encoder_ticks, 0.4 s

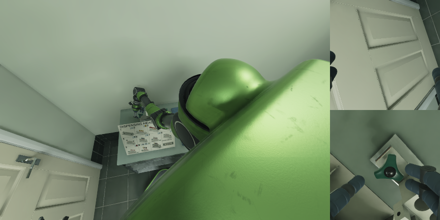R joints 20 31 53 34 -105 60, 597 -345 144, 0 0 -100, 22 -98 0, 55, tips 0 -37 145, 12 35 146, -12 35 146. L joints 36 -13 113 2 -96 -20, 427 422 184, 68 18 -71, -68 -18 -71, 126, tips 0 75 145, 12 -74 147, -12 -74 147. Torso joints 819. Base. Head -52 55. Camera 78 -58 994, 35 -45 -82, -79 -61 0
2276,2406,2647,2438,850,2734,55,0,-37,145,12,35,146,-12,35,146,2455,1900,3339,2070,960,1815,126,0,75,145,12,-74,147,-12,-74,147,819,0,0,2048,1456,2673

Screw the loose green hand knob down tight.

2265,2445,2558,2373,818,2580,55,0,-38,145,12,35,147,-12,35,146,2455,1900,3339,2070,960,1815,126,0,75,145,12,-74,147,-12,-74,147,819,0,0,2048,1457,2673
